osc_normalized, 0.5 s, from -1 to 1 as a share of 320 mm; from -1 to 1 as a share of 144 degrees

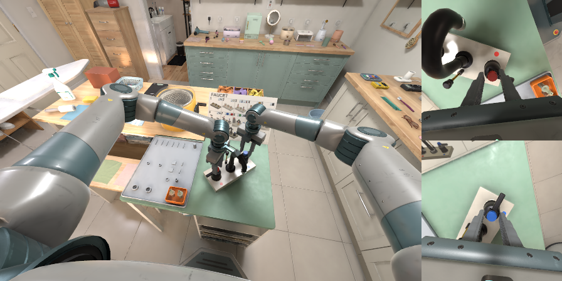R 662 -86 119, 0 0 -100, -47 -88 0, 39. L 534 51 120, 0 0 -100, -93 37 0, 38. Base. Head 10 48. Camera 135 14 777, 66 12 -75, 17 -98 0

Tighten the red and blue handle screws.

[0.000, 0.002, 0.001, 0.000, -0.001, 0.424, 0.40, -0.001, 0.001, 0.002, 0.002, -0.001, 0.428, 0.41, 0.000, 0.000, 0.000, 0.000, 0.000]
